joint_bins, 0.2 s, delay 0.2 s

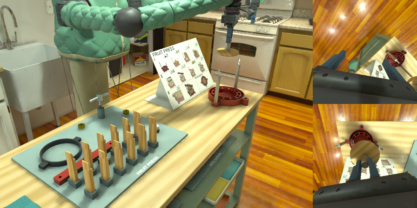R joints 92 13 -79 77 -91 102 49, 862 105 321, 0 0 -100, 28 -96 0, 21. L joints 98 61 -82 91 93 -104 61, 810 493 362, 0 0 -100, 51 -86 0, 110. Torso joints 699. Base. Camera 1397 -1096 615, -57 69 -45, 77 63 0

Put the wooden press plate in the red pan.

118 129 122 130 121 118 129 1 128 128 128 128 128 128 128 255 128 128 128 128
